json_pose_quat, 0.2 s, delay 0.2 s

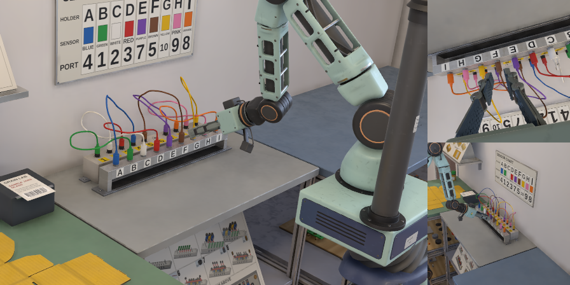R 569 -39 123, 85 0 -53, -1 100 -1, 26. Base. Camera -614 1305 855, 59 -70 -39, -74 -67 9
{"arm": {"position": [0.569, -0.039, 0.123], "rotation": [0.484, -0.007, 0.875, -0.005], "gripper": 0.026}, "base": [0.000, 0.000, 0.000]}

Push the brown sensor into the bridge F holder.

{"arm": {"position": [0.558, -0.039, 0.131], "rotation": [0.480, -0.007, 0.877, -0.006]}}
